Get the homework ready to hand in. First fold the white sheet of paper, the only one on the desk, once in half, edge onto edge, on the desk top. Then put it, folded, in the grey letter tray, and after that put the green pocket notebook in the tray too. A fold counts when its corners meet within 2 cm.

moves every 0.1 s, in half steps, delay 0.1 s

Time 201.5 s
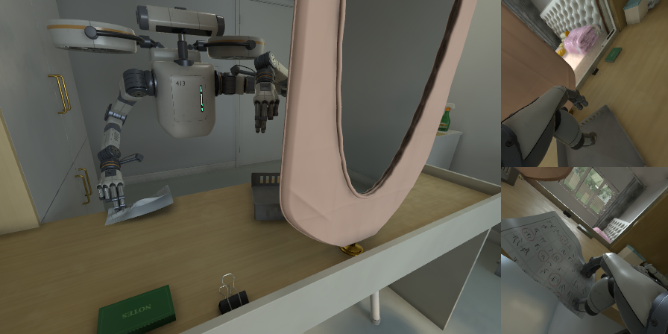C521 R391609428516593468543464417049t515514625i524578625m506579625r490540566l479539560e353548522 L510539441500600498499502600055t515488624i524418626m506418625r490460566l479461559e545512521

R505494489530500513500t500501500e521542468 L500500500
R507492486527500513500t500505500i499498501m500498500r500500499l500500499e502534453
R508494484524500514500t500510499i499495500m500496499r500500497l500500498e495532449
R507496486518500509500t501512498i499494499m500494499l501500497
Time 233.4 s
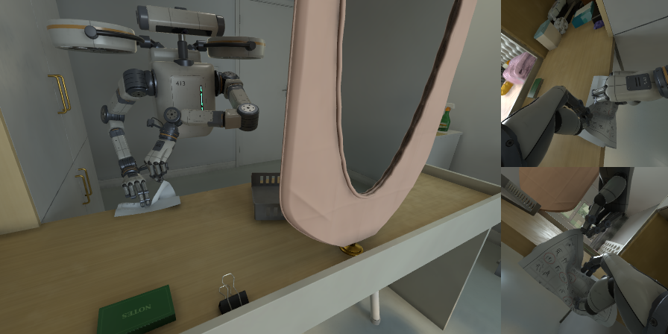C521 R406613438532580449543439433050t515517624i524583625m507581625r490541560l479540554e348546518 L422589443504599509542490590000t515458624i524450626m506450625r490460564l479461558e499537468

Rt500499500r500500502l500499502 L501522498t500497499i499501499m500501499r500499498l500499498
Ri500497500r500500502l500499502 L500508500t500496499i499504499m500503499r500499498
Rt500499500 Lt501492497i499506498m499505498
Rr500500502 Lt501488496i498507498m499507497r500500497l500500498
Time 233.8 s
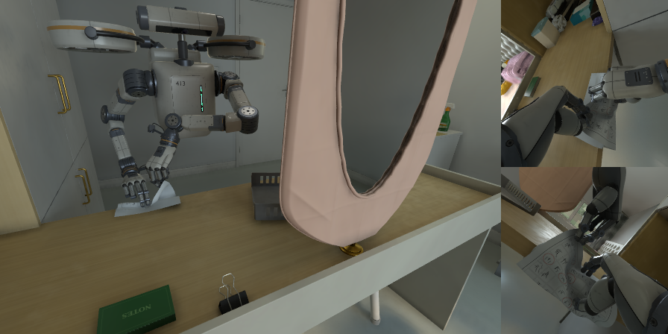C521 R406613438532580449543439433052t515515624i524583625m507581625r490541562l478539557e348546518 L422593443504600509542490590000t515459624i524450625m507450625r490459561l479460556e499540470

Rm499497500l501500501 Ll500499498
Lt501489496i498506498r500499497l501499498
Lr500499497l500499498
Ll500499498
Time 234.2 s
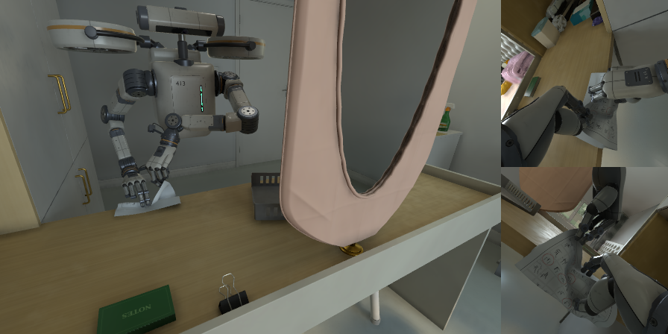C521 R406613438533580449543439433053t515515624i524583625m506582625r491541564l479539558e348546518 L422593443504600509542490590000t515458624i523451625m506451625r490458558l479459553e499540470

Lr500499498
Rl500500501 Ll500500499
hold
hold
hold
hold
hold
hold
hold
hold
hold
hold
Rr500500501
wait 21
L506502499
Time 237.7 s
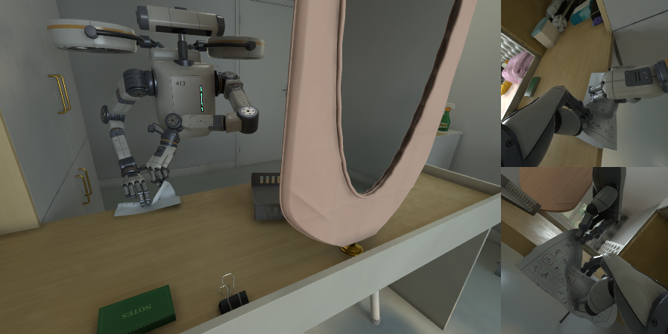C521 R406613438533580449543439433053t515515624i524583625m506582625r491541565l479539559e348546518 L422593443504600509542490590000t515458624i524452625m506451625r490457556l478458551e499540470

L511506498
L517510497
L521512494
L521514494
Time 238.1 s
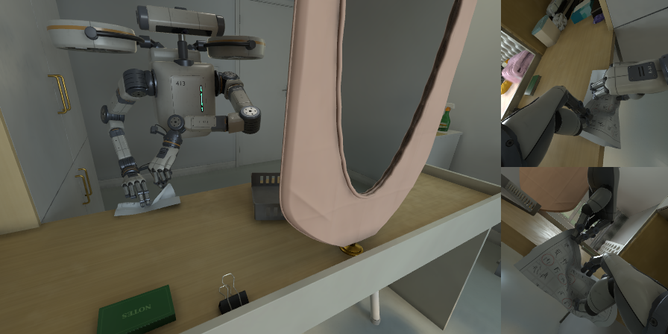C521 R406613438533580449543439433053t515515624i524583625m506582625r491541565l479539559e348546518 L425594442504600509542490590000t515458624i524452625m506451625r490457556l478458551e501540471

L522516496
L519516496
L517518497
Rm500497500 L517520497
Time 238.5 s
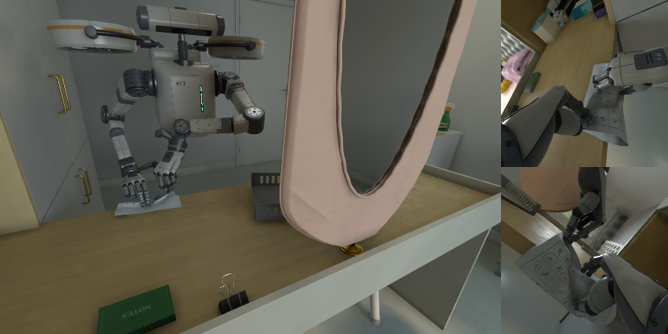C521 R406613439533580449543440433053t515515624i524583625m506582625r491541565l479539559e348546518 L429597441504600509542490590000t515458624i524452625m506452625r490457556l478458551e505540473

L517520497e510500507
L514520497e508500506
L508518498e506506506
L504518501e504508505
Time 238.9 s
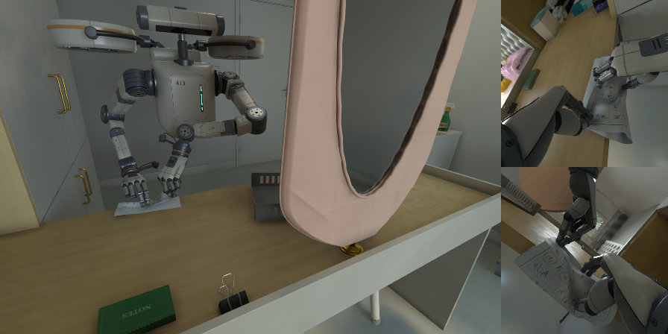C521 R406613439532580449543440433052t516515624i524583625m506581625r491541565l479539559e348545518 L433602441504600509542490590000t515458624i524452625m506452625r490457556l478458551e507541474

L504518501
L506518499
L504516501
L502510501
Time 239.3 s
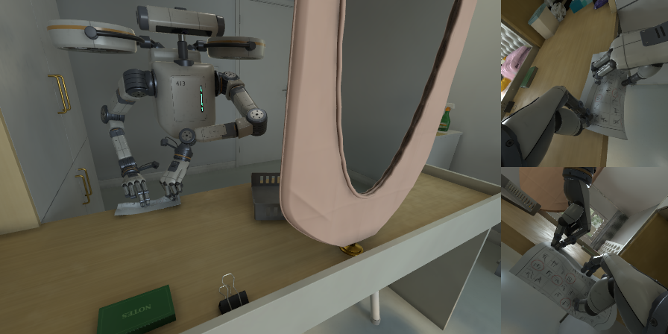C521 R406613439532580449543440433053t515514624i524583625m506582625r491541565l479539559e348546518 L434606441504599509542490590000t515458624i524452625m506452625r490457556l478458551e508543475

hold
hold
hold
R499502502512500508500t500499500i500498500 L503500499489502505500
R498498499522500514500t500497500i500501500m500501500 L504500501479506510500
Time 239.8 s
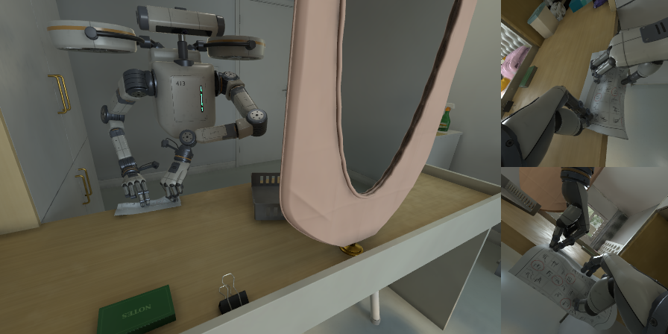C521 R406613439533580449543439433053t515514624i524583625m506582625r491541565l479539559e348546518 L434607441504600509542490590000t515458624i524452625m506452625r490457556l478458551e508543476

R499496497526498515500t500494500i500503500m500504500r499500501l500500501 L504500501475508512500
R502494494528496516500t500494500i500504500m500505500 L506500499477508513500
R505492489528496519500 L505502496477508513500
R507488486530498520500m500502501 L509502494476508515500
